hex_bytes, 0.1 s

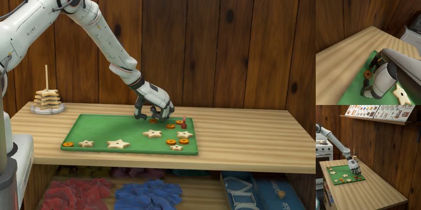R -2 562 1611, -7 96 27, 99 3 13, 27, tips 24 32 155, 24 100 156, 9 62 105, -14 57 94, -30 55 85. Base. Camera 573, 1 29 96, 100 -3 0

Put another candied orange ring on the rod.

7F77FE822800800800CCF800800800800800800800800800800800800800800800800800800
